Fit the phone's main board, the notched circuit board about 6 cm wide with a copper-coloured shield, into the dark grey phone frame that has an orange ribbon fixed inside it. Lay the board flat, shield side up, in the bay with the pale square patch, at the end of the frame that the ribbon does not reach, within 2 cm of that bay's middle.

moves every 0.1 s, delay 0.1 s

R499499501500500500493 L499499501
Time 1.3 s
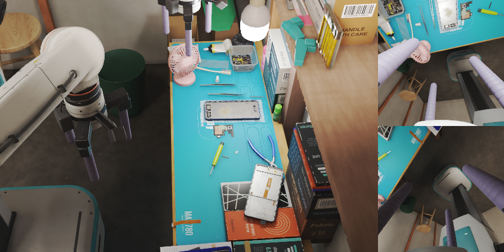C548 R453676387500600500505500400116e412607299 L497687494500600500505500400116e412574494

R504505505500499499500 L499499502
R511514512499497498482 L499499504
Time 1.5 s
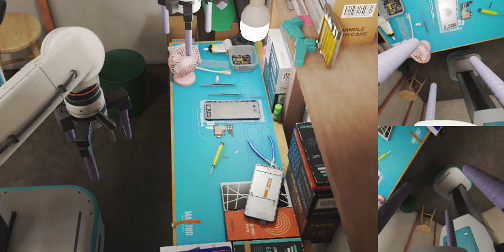C548 R454677388500600500505500400110e412607299 L497687494500600500505500400116e412574494

R520523520499496497500 L499500507
R527529526499495496489 L500500510
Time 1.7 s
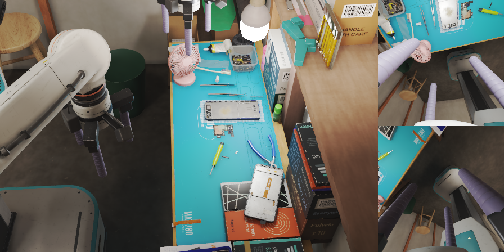C548 R457681391502600499508499400098e415606301 L497687495500600500505500400116e412574495

R531530530499494496500 L499500512
R533529531500494496489 L499499513
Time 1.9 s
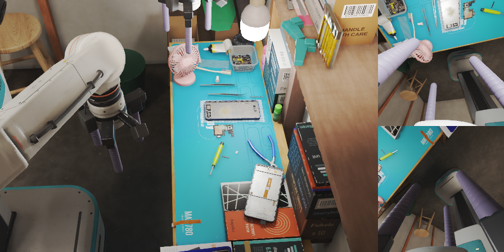C548 R463688397504600498512498401087e423605307 L497687497500600500505500400116e412574496

R534528531500494496500 L498499511
R535527530500494495490 L498498507
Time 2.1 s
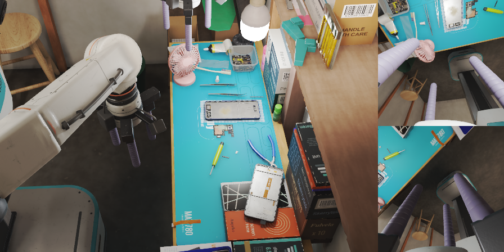C548 R471694405506600498516497401076e431605315 L497687500500600500505500400116e411574497

R536526530500494495500 L499498504
R536525530500494495490
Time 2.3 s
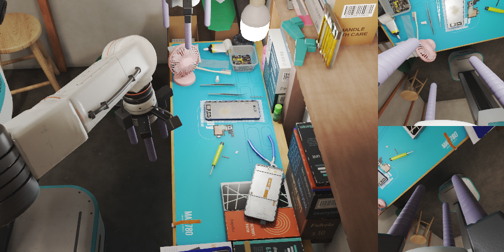C548 R479701412509600498521496402066e438606323 L497687501500600500505500400116e411574498

R537525531500494495500
R537524531500494495489
